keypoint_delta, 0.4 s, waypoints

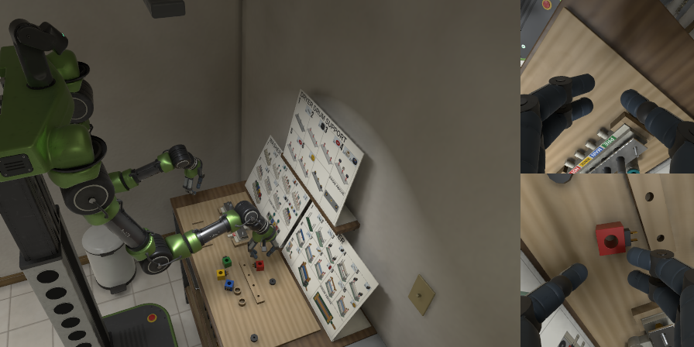R 51 1266 1013, -4 100 0, -100 -4 -7, 34, tips 0 -26 146, 12 25 146, -12 25 147. L -245 1228 1336, 0 100 0, 54 0 84, 23, tips 0 21 145, 12 -19 147, -12 -20 146. Base. Camera 1353, 2 65 76, 100 -4 0

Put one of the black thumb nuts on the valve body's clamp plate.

R542525420504499495495499507t500500500i500501500m500500500 L500500500502500504497500496t500500500i500500500m500500500 B500500500
